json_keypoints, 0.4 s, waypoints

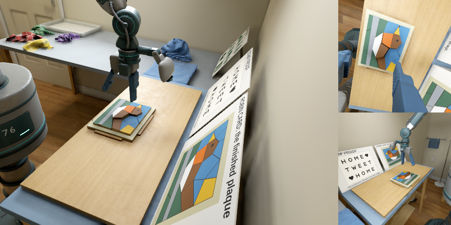R 451 289 150, 4 2 -100, 97 26 4, 90. Camera 887 -199 554, -41 71 -58, 83 55 9
{"arm": {"points": [445.9, 287.2, 269.7, 397.7, 275.3, 147.5, 503.5, 303.3, 152.2]}}

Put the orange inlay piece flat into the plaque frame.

{"arm": {"points": [473.8, 251.3, 289.3, 420.9, 237.5, 169.2, 526.8, 265.6, 169.4]}}
